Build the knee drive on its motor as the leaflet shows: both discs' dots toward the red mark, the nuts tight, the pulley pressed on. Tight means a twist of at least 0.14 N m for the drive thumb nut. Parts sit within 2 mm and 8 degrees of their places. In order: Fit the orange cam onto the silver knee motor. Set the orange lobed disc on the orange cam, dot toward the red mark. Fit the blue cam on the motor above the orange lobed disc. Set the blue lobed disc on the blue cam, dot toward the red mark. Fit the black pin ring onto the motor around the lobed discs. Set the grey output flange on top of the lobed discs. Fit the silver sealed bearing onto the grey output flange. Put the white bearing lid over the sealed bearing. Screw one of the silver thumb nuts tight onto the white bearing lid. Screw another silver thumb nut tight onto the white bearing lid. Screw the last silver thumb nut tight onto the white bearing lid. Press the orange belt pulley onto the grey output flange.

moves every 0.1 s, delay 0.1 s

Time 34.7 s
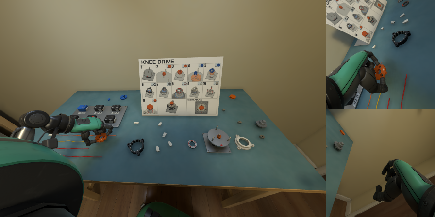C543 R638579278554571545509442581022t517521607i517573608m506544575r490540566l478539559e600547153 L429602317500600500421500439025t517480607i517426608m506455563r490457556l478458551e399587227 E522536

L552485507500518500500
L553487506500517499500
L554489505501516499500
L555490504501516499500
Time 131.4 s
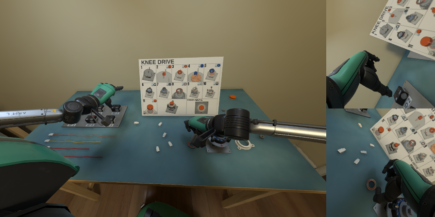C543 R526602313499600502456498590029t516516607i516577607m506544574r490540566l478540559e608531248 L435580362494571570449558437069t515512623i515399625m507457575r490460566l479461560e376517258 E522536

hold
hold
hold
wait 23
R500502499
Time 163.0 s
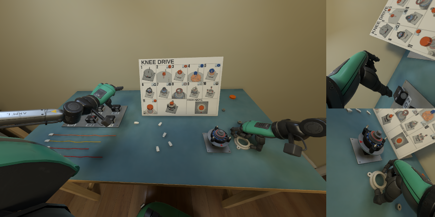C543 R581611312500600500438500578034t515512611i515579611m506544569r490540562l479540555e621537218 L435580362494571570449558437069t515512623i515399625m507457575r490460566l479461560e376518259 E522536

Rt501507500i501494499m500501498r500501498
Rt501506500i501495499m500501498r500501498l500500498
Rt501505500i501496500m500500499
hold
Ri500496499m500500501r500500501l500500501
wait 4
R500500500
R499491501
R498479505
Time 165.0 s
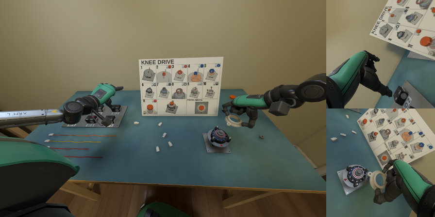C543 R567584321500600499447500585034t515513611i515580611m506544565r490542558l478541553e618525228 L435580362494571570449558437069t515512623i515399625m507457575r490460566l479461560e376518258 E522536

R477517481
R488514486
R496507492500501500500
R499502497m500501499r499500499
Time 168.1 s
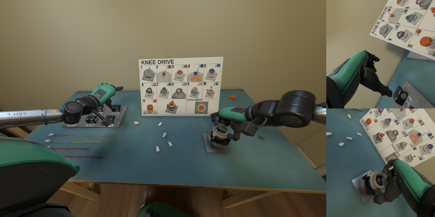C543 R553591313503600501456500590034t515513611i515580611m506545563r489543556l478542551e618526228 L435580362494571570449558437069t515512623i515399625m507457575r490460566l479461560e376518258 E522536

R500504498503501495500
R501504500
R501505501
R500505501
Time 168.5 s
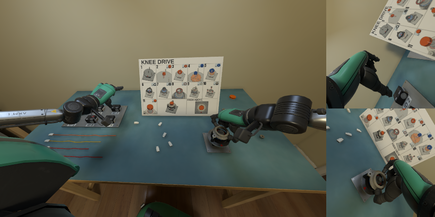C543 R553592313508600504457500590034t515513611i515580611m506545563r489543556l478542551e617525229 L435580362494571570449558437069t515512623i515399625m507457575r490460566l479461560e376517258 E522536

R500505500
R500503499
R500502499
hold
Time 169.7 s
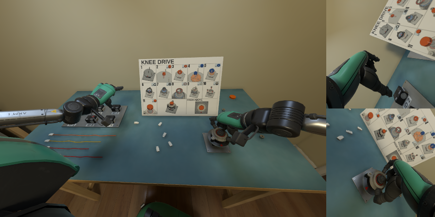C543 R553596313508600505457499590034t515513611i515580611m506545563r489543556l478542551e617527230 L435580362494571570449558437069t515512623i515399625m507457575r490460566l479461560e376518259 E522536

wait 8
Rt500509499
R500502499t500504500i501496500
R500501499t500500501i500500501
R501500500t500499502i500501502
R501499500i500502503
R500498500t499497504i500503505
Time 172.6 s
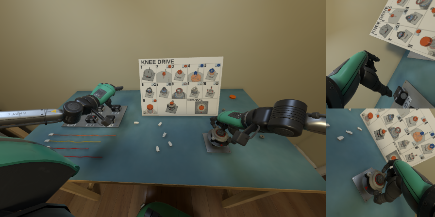C543 R553595313508600504457500590039t515510615i515584616m506544573r490540564l478539557e617526229 L435580362494571570449558437069t515512623i515399625m507457575r490460566l479461560e376517258 E522536

Rl501500502
hold
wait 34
R500492500
R503485501501500500500t500503497i500497496
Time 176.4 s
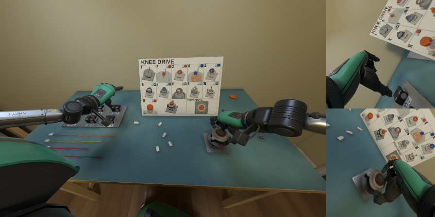C543 R553595313508600504457500590040t515509615i515584616m506544574r490540566l479539560e617526229 L435580362494571570449558437069t515512623i515399625m507457575r490460566l479461560e376517258 E522536

R519482507506500500500t501509491i501492491
R537485514513501500500t502512491i502488492e509501471
R545495526521505501500t502511494i502489495
R545505535525509502500i501494499
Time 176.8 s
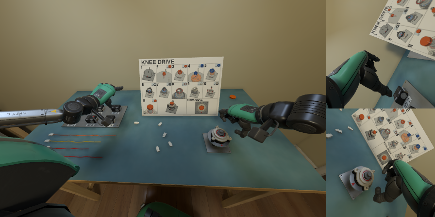C543 R564588318509598518458488590025t516519607i516574608m506544574r490540566l479539560e620526223 L435580362494571570449558437069t515512623i515399625m507457575r490460566l479461560e376518258 E522536

R540514543515513504500t500502500i500495500
R534517551500517508500
R526519558486520510500t499500500i500498500e481496557
R518519560478521509500t500503500e469491570
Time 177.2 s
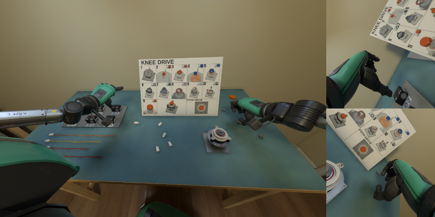C542 R580594337506596528480474594018t517523607i517568608m506544574r490540566l479539560e619533224 L435580362494571570449558437069t515512623i515399625m507457575r490460566l479461560e376518259 E522536

R507517555481519507500t500501499i500498499e462496568
R498516548488515505500t501500500i500500501
R493514536494509502500t500501500i500499500
R491510524498504500500t501504499i501497499m500500499r500500498l500501499
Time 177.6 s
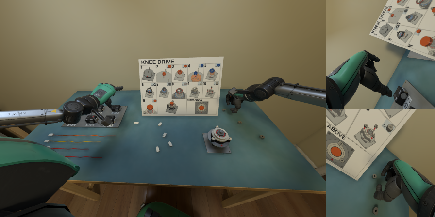C543 R583600356500600504503496600016t517524606i517567607m506544574r490540566l479539560e606532250 L435580362494571570449558437069t515512623i515399625m507457575r490460566l479461560e376517258 E522536

R494505512t500502500i500501500m500500501r501500500l500501500
R497501504i500501500
Rm500500501r500500501l500500501
R499500500
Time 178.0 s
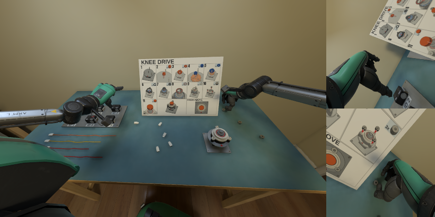C543 R581603363500600502507498600014t517526606i517568608m506544575r491540566l479540559e600534257 L435580362494571570449558437069t515512623i515399625m507457575r490460566l479461560e376517258 E522536

hold
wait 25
R500501500
R501503500
R501505500
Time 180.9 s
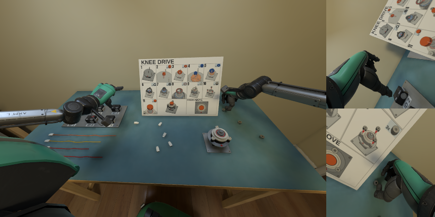C543 R581603363500600503507497600015t517526606i517568608m506544575r490540566l478539560e600534257 L435580362494571570449558437069t515512623i515399625m507457575r490460566l479461560e376518258 E522536

R502505500
R502505500
R502504500
R501505500
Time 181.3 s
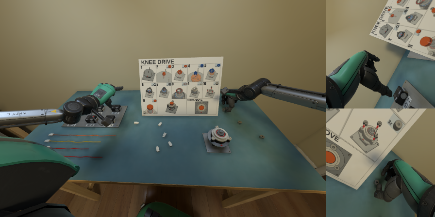C543 R582606363500600503507497600015t517526606i517568608m506544575r490540566l478539560e599536257 L435580362494571570449558437069t515512623i515399625m507457575r490460566l479461560e376518258 E522536

R501505500
R501505499
R501505499
R500505500
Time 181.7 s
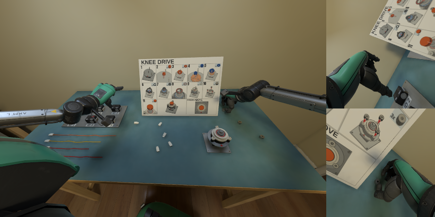C543 R582608363500600503507497600015t517526606i517568608m506544575r490540566l478539560e599537258 L435580362494571570449558437069t515512623i515399625m507457575r490460566l479461560e376518258 E522536

R500505500
R500504500
R501505500
R500505500
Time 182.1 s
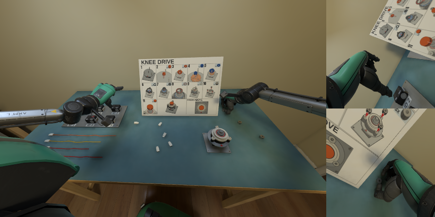C543 R582610363500600503507497600015t517526606i517568608m506544575r490540566l478539560e599538258 L435580362494571570449558437069t515512623i515399625m507457575r490460566l479461560e376518258 E522536

R500505500
R500505499
R500505499
R500505500
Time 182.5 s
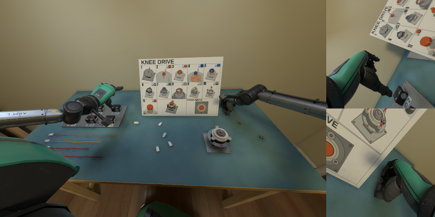C543 R582612363500600503507497600015t517526606i517568608m506544575r490540566l478539560e598539258 L435580362494571570449558437069t515512623i515399625m507457575r490460566l479461560e376518258 E522536

R500500500
hold
hold
hold
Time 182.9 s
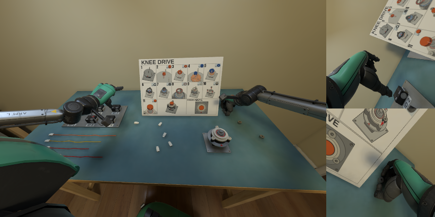C543 R582613363500600503507497600015t517526606i517568607m506544575r490540566l478539560e598540258 L435580362494571570449558437069t515512623i515399625m507457575r490460566l479461560e376518258 E522536

Ri499501501
hold
Ri500501500
R500500500
hold
hold
hold
hold
hold
hold
Rt501499500
hold
hold
hold
Rt500500501
hold
hold
hold
Rt499500500
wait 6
R500500499
R500501499500501500500t500504500i500496500
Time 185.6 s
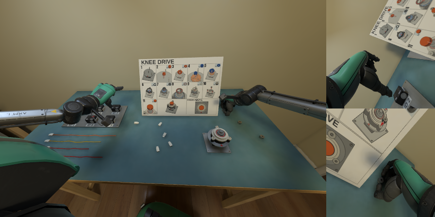C543 R582612363500600503507497600015t517526606i517568607m506544575r490540566l478539560e598540258 L435580362494571570449558437069t515512623i515399625m507457575r490460566l479461560e376518258 E522536

Rt500505500
Ri500495500
Rt501503500i501495500
hold
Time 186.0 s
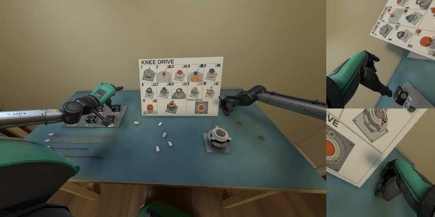C543 R582613363500600503507497600010t517530606i518565607m506544574r490540566l478539560e599540258 L435580362494571570449558437069t515512623i515399625m507457575r490460566l479461560e376518259 E522536

Ri501495500
Rt500502500i500496500
Rt500501500i499500500
Rt500500499i500499499m500500499l500500499
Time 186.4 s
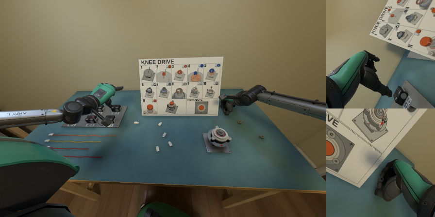C543 R582613363500600503507497600006t517531606i518560608m506544574r490540566l478539560e599539258 L435580362494571570449558437069t515512623i515399625m507457575r490460566l479461560e376518258 E522536

Rt501503498i501497498m500500497r500500497l500500497
Ri501495498l501500497
Rt501504499m500500497r500500497
Rt500503499m500500497r500500497l501501498
Rt499501500i500497500m500500497l501500498
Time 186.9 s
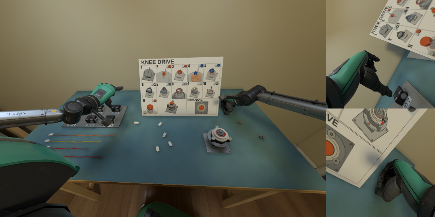C543 R582613363500600503508497600004t518532605i519560607m506544572r490540563l479539557e599540258 L435580362494571570449558437069t515512623i515399625m507457575r490460566l479461560e376518258 E522536

Ri500498500m500500497r500500497l500500498
Rm500500497r500501498l500500498
Ri501497499
Rt500502499i501496499r500501499l500501499
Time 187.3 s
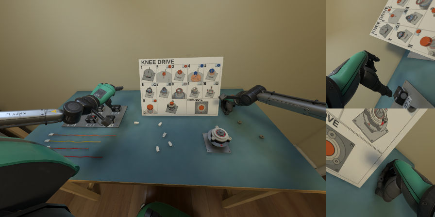C543 R582613363500600503507497600004t518533606i518560607m507544568r490540560l479540555e599540258 L435580362494571570449558437069t515512623i515399625m507457575r490460566l479461560e376518258 E522536

Rm500501498r500501498l500501499
Rt500503498i500495498l500501498
Rm500501498r500501498
Rt500504498m500500498r500501498l500501498
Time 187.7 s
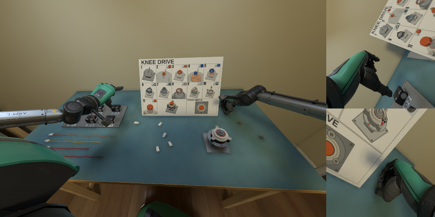C543 R582613363500600503508497600004t518533606i518559608m507545565r490542558l478541553e599539258 L435580362494571570449558437069t515512623i515399625m507457575r490460566l479461560e376518258 E522536

Rt500503499i501495498m500500498
Rr499501499
Rt500503498
hold
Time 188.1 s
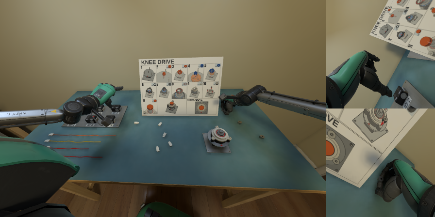C543 R582613363500600503507497600004t518533606i518559607m507545563r490542556l478542551e599540258 L435580362494571570449558437069t515512623i515399625m507457575r490460566l479461560e376518258 E522536

hold
hold
hold
hold
hold
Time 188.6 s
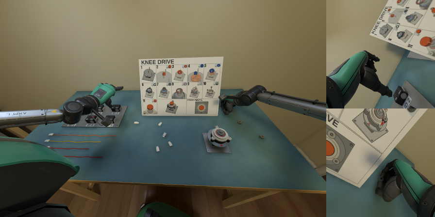C543 R582613363500600503508497600004t518533606i518559607m507545563r490543556l478542551e599540258 L435580362494571570449558437069t515512623i515399625m507457575r490460566l479461560e376518258 E522536

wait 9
R499491495
R497480489
R494470476
R489467463t500502499
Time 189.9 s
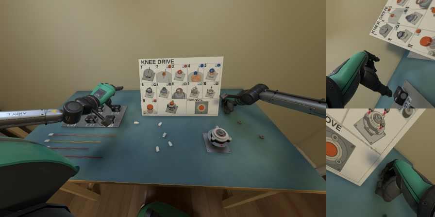C543 R582609360500600503508497600004t518533606i518559608m507545563r490543556l478542551e601537256 L435580362494571570449558437069t515512623i515399625m507457575r490460566l479461560e376517258 E522536

R487468454i501494497e525476467
R485472451
R483477449
R482482448499500500500
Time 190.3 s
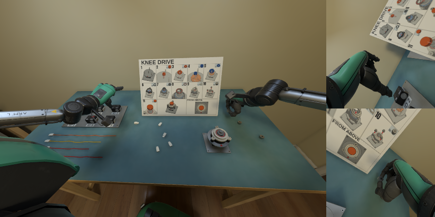C542 R576596343500600504508496600004t518533606i518559608m507545563r490543556l478542551e611528243 L435580362494571570449558437069t515512623i515399625m507457575r490460566l479461560e376518259 E522536

R481485447499501500500e514492468
R480489447e512494469
R479495450499501500500e510498473
R480500456499501500500e506501481
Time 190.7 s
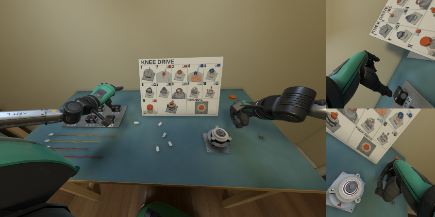C543 R568590321500600504509496600004t518533606i518559608m507545563r490543556l478542551e618526228 L435580362494571570449558437069t515512623i515399625m507457575r490460566l479461560e376518258 E522536

R485507471
R491510487
R495508497i501495498
Rt500500499i501497498
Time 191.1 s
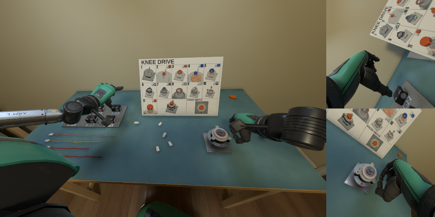C543 R562591308501600504510496599004t518533606i518559608m507545563r490543556l478542551e619527223 L435580362494571570449558437069t515512623i515399625m507457575r490460566l479461560e376517259 E522536

Rm500500502r500499501l501499502
Rt499500500m500499503r500499502
Ri500497499m500499504r500499503l501499502
R500500500500501500500l500499502
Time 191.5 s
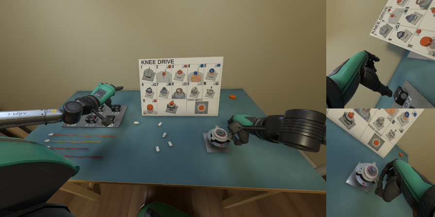C543 R561593308500600503510497599005t518532606i519559607m507544565r490542557l478541552e619527224 L435580362494571570449558437069t515512623i515399625m507457575r490460566l479461560e376517258 E522536

hold
R500499500500500500500
hold
hold
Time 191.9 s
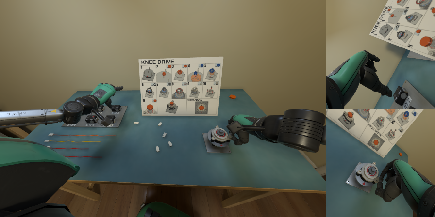C543 R561593308500600503510497599004t517532607i518559608m507544567r490541560l478540554e619527224 L435580362494571570449558437069t515512623i515399625m507457575r490460566l479461560e376517258 E522536

hold
hold
hold
hold
R500500499
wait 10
R500500500
R500501500
R500503501
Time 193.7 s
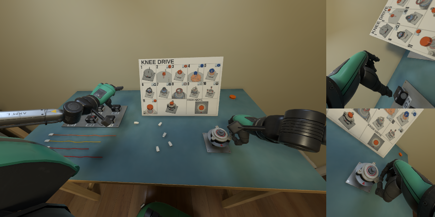C543 R561593308500600503510497599004t517532607i518559608m507544567r490541560l478540554e619527224 L435580362494571570449558437069t515512623i515399625m507457575r490460566l479461560e376517258 E522536

R500503500501500500500
R500503500t501501499i501498499m500500501r500500501
R501503500
R501503501
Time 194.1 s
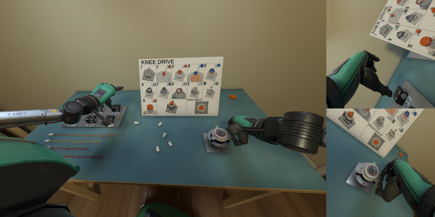C543 R561594308501600503510496599004t517532607i518559608m507544567r490541560l478540554e619528224 L435580362494571570449558437069t515512623i515399625m507457575r490460566l479461560e376518258 E522536

R501502500
R500502500
R500503500
R500504500
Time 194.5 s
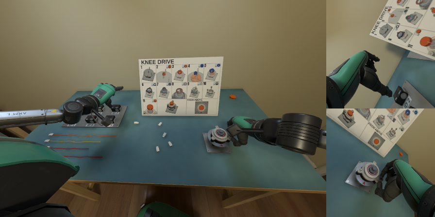C543 R561595308500600504510496599004t518532607i519559608m507544568r490541560l478540554e619528224 L435580362494571570449558437069t515512623i515399625m507457575r490460566l479461560e376517258 E522536

R500503500
R500504500i500497499l501500500
Rt500502499m500500499r500500499
Ri500496499m500501498r500501498l501501499
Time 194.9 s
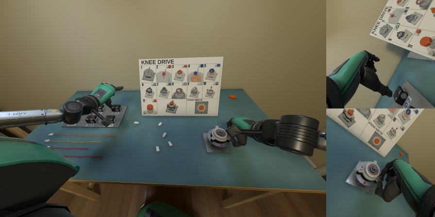C543 R561596308500600504510496599004t518532606i519559607m507544568r490541560l478540554e619529224 L435580362494571570449558437069t515512623i515399625m507457575r490460566l479461560e376518259 E522536

Rt500503499m500500497l500501498
Ri500495498m500500497r500501497
Rt501504498i501495498m500500497l500501498
Rm500501498r500501498
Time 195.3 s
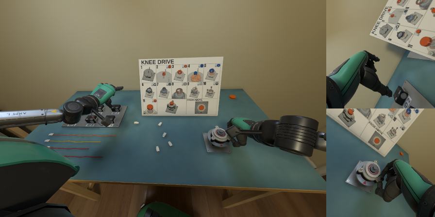C543 R561596308500600504510496599003t517533606i518559607m507544565r490542558l478541553e619529224 L435580362494571570449558437069t515512623i515399625m507457575r490460566l479461560e376518259 E522536

hold
Rl500500499
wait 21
R499501501498518500500
R498501501496537501500t500506497i501493496e487496536
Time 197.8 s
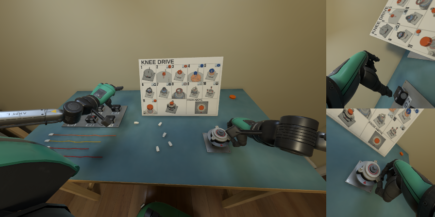C543 R561597308500600504510496599003t518533606i519559607m507545563r490543556l478542551e619529224 L435580362494571570449558437069t515512623i515399625m507457575r490460566l479461560e376518259 E522536

R498500501497545501500t501508496i502491495
R498500501499545499500
R498500501499545499500e475502543
R498500502499542499500t502506497i501493497
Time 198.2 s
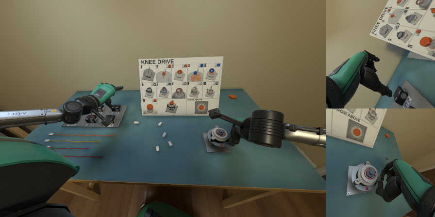C543 R561597307499600500563500578003t516534606i519558606m507545563r490543556l478542551e613529239 L435579362494571570449558437069t515512623i515399625m507457575r490460566l479461560e376517259 E522536

R499499502500528499500t501502499i500498499
R499499503500512499500t501499500i499500500
R500498503t501498500i499501500
R501497503499496500500t501497500i500501499
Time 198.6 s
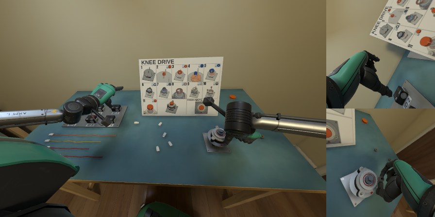C543 R561597307500600500589500546004t515533606i519559607m507545563r490543556l478542551e607530249 L435580362494571570449558437069t515512623i515399625m507457575r490460566l479461560e376518259 E522536

R501497503499475500500
R501497503500454500500e522492464
R501497501500443501500t501501499
R501498500500441501500t501501498
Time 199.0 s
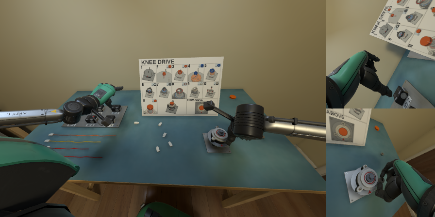C543 R561596308500600499569501573008t516530607i519560606m507545563r490543556l478542551e612528241 L435580362494571570449558437069t515512623i515399625m507457575r490460566l479461560e376518258 E522536

R501499501501444501500e519500453
R500499502501448501500t502500499i499502501m500499503r500499502l500499502e511495466
R500499502501461501500t501504499i499498500m500499510r500497509l501497508
R500498501501480502500t501508498i500494498m500499507r500498506l501498505
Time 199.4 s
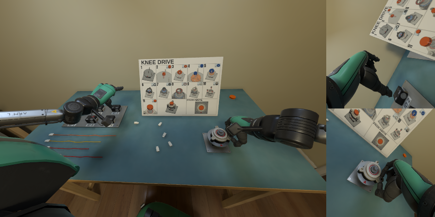C543 R561596308501600499494501600007t517530605i519561606m507545564r490543557l478542551e619527224 L435580362494571570449558437069t515512623i515399625m507457575r490460566l479461560e376518259 E522536

R499500499500506501500t501511496i502491496m500500501r500500501l501500501
R499500499500530500500r500500497
R500500499500546499500t501508497i501494498m500500497r500500497
R499500499500554499500i501493497m500500497r500501497l500501498e486499540
